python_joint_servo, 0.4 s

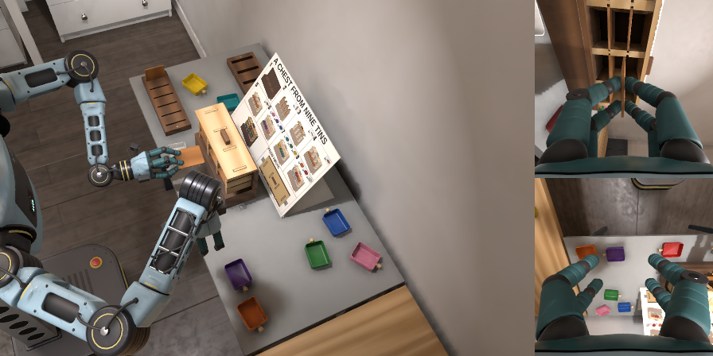R joints 103 56 -81 96 100 -109 -48, 474 -278 290, 0 0 -100, 0 100 0, 60, tips 19 -38 131, 19 38 131, -19 38 131, -19 -38 131. L joints 81 24 -125 118 -23 -96 -57, 507 41 139, 99 -11 -3, 4 6 100, 0, tips 19 5 130, 19 -8 130, -19 -8 130, -19 5 131. Torso joints 654. Base. Camera 341 -724 1352, 27 43 -86, 91 -41 8
right.servo_j([1.802, 0.978, -1.407, 1.672, 1.744, -1.907, -0.837])
right.gripper.move(0.060)
right.move_thumb(0.019, -0.038, 0.131)
right.move_index(0.019, 0.038, 0.131)
right.move_middle(-0.019, 0.038, 0.131)
right.move_ring(-0.019, -0.038, 0.131)
left.servo_j([1.407, 0.413, -2.178, 2.051, -0.406, -1.677, -1.000])
left.gripper.move(0.000)
left.move_thumb(0.019, 0.005, 0.130)
left.move_index(0.019, -0.008, 0.130)
left.move_middle(-0.019, -0.008, 0.130)
left.move_ring(-0.019, 0.005, 0.131)
torso.move(0.654)
base.move(0.000, 0.000, 0.000)

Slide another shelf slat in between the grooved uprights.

left.servo_j([1.410, 0.397, -2.189, 2.029, -0.425, -1.661, -1.011])
left.move_thumb(0.019, -0.015, 0.117)
left.move_index(0.019, 0.025, 0.106)
left.move_middle(-0.019, 0.026, 0.106)
left.move_ring(-0.019, -0.027, 0.106)
